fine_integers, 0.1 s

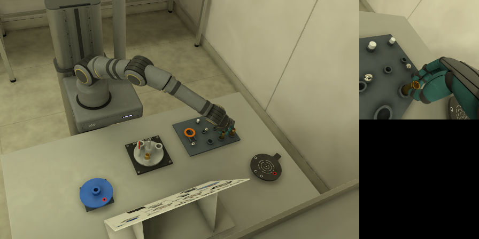R 429 451 53, 0 0 -100, -18 98 0, 12, tips 13 28 104, 20 53 105, 6 51 105. Base. Camera 1074 -185 1085, -56 36 -75, 42 90 12
42936,45135,5321,2903,-31253,-8,1190,1302,2750,10414,2016,5313,10510,565,5087,10495,0,0,0

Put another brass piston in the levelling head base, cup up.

42724,43895,7237,3039,-31239,9,0,1357,3251,10267,2006,5002,10419,553,4748,10361,4,-8,0
